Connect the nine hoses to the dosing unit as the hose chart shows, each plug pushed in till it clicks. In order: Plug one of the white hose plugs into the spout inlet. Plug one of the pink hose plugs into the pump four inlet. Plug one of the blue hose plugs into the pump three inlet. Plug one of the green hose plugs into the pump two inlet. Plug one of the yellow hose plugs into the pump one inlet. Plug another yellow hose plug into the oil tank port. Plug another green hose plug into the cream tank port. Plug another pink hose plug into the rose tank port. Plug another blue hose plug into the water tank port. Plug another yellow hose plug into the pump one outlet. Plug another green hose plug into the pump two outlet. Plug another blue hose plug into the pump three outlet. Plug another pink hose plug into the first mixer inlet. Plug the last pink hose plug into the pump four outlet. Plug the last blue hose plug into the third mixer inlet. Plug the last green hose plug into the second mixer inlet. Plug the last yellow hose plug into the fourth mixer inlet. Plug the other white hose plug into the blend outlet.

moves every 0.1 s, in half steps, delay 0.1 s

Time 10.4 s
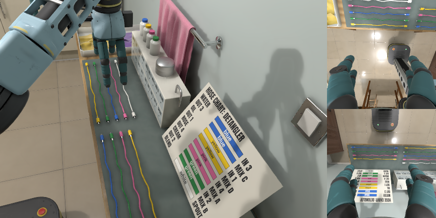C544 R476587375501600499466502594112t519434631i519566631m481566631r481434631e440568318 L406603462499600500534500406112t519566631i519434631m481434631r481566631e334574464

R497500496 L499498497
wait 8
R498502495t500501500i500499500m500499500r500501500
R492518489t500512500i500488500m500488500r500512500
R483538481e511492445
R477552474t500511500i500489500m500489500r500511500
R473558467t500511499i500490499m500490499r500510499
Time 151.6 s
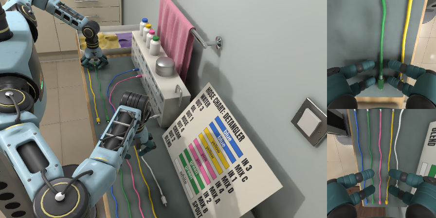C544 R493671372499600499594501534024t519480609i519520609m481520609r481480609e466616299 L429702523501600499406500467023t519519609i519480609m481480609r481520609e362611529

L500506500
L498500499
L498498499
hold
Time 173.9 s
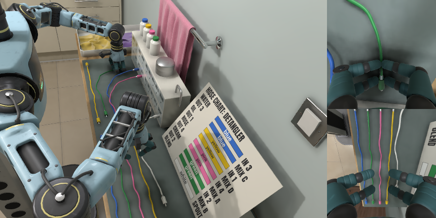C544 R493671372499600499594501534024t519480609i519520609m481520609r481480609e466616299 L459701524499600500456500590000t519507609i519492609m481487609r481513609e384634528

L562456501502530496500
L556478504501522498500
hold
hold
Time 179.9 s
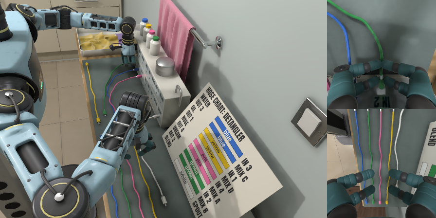C544 R493671372499600499594501534024t519480609i519520609m481520609r481480609e466616299 L473693526501600500471500596000t519506609i519493609m481488609r481511609e397636525

L505498503
L507498503
hold
L508498502
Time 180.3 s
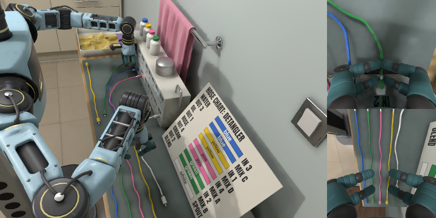C544 R493671372499600499594501534024t519480609i519520609m481520609r481480609e466616299 L473692526501600500471500596000t519506609i519493609m481488609r481511609e397636525

L510498503
hold
L507500503
L505500503
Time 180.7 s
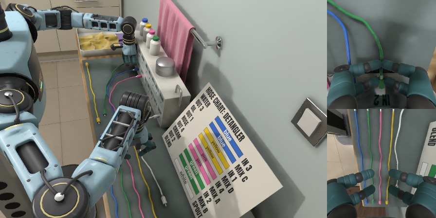C544 R493671372499600499594501534024t519480609i519520609m481520609r481480609e466616299 L474692526501600500471500596000t519506609i519493609m481488609r481511609e398636525

hold
L508498502
hold
L510498503
hold
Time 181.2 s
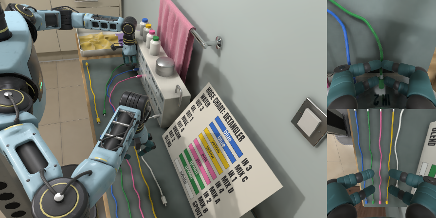C544 R493671372499600499594501534024t519480609i519520609m481520609r481480609e466616299 L474693526501600500471500596000t519506609i519493609m481488609r481511609e398636525

hold
hold
hold
hold
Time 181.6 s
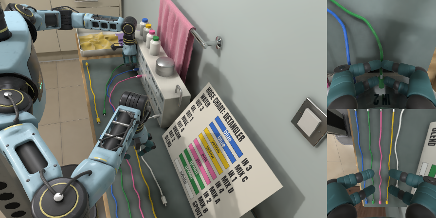C544 R493671372499600499594501534024t519480609i519520609m481520609r481480609e467616300 L475692527501600500471500596000t519506609i519493609m481488609r481511609e398636525

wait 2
L502498501
L498498499
L493498497
L489498495
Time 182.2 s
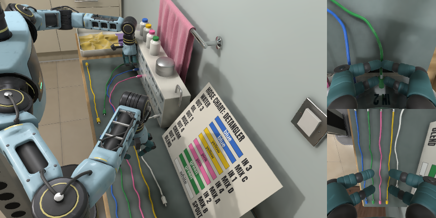C544 R493671372499600499594501534024t519480609i519520609m481520609r481480609e466616299 L474692526501600500471500596000t519506609i519493609m481488609r481511609e398636525

hold
L491498496
hold
hold
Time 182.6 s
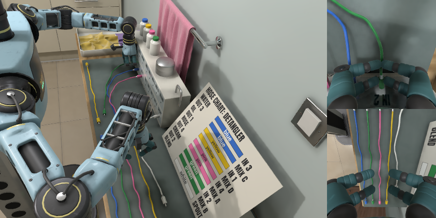C544 R493671372499600499594501534024t519480609i519520609m481520609r481480609e466616299 L474692526501600500471500596000t519506609i519493609m481488609r481511609e397636525

hold
Lt500494495i500509493m500507495r500493495
Lt500496497i500506496m500504498r500496498
Lt500497498i500505497m500502499r500498499
